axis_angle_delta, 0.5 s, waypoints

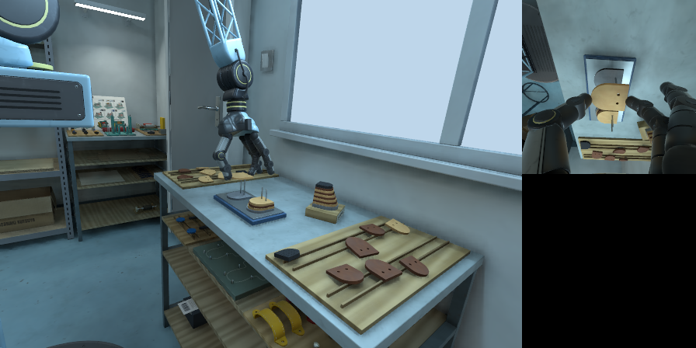R 558 55 100, 1 -18 -98, 100 2 0, 58, tips 0 -42 176, 30 94 176, 0 40 178, -30 96 176. Base. Camera 134 -631 307, 57 78 -25, 81 -58 7

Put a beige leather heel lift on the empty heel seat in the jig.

position: 0.0 0.1 -0.5; gripper: 4.4; thumb: 0.0 0.7 -0.1; index: 0.0 0.0 0.0; middle: 0.0 -1.1 -0.2; ring: 0.0 0.0 0.0
